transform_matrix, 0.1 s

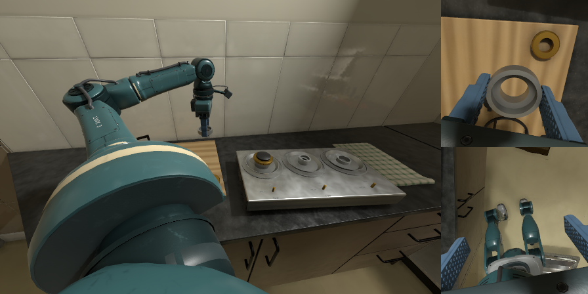R 402 -107 479, 0 0 -100, 0 -100 0, 110. L 277 549 230, -1 1 -100, -52 -85 0, 56. Base. Head 60 34. Camera 73 77 496, 41 72 -56, 87 -50 0
right matrix: 1.000 -0.001 0.001 0.402 -0.001 -1.000 0.000 -0.107 0.001 0.000 -1.000 0.479; gripper: 0.110
left matrix: 0.854 -0.521 -0.005 0.277 -0.521 -0.854 0.005 0.549 -0.007 -0.002 -1.000 0.230; gripper: 0.056
base: 0.000 0.000 0.000
head: 1.051 0.599

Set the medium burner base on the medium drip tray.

right matrix: 1.000 -0.001 0.000 0.403 -0.001 -1.000 0.000 -0.107 0.000 0.000 -1.000 0.479
left matrix: 0.867 -0.498 0.002 0.322 -0.498 -0.867 0.001 0.518 0.002 -0.002 -1.000 0.230; gripper: 0.051
